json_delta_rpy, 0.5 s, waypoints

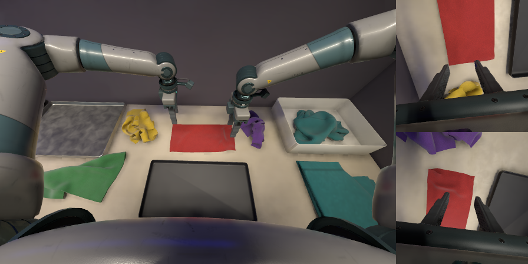R 517 -143 144, 0 0 -100, -100 -6 0, 60. L 582 129 147, -1 0 -100, -100 -4 1, 60. Base. Camera 128 2 679, 56 2 -83, 3 -100 0

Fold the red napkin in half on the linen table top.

{"right": {"position": {"x": -23.7, "y": 27.2, "z": -14.2}, "rotation": {"roll": 0.0, "pitch": 0.1, "yaw": 32.4}}, "left": {"position": {"x": 27.3, "y": -34.5, "z": -7.3}, "rotation": {"roll": -0.1, "pitch": -0.4, "yaw": -37.7}}, "base": {"forward": 0.0, "left": 0.2, "turn_left": 0.0}}
